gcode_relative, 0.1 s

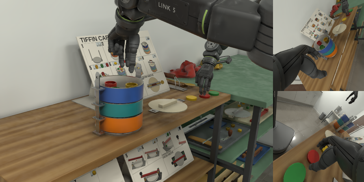R 319 -380 30, 0 2 -100, 32 95 2, 58, tips 13 4 105, 20 74 105, 5 75 106, -9 34 56, -18 33 50. L 531 231 254, 0 0 -100, -48 88 1, 46, tips 13 -10 105, 20 -69 105, 6 -69 105, -8 -34 56, -18 -33 50. Base. Camera 366 941 414, 19 -94 -29, -98 -21 3

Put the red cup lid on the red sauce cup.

T1 G91 G1 X0.5 Y-0.2 Z-2.3 A0.0 B0.0 C0.0 S58.1
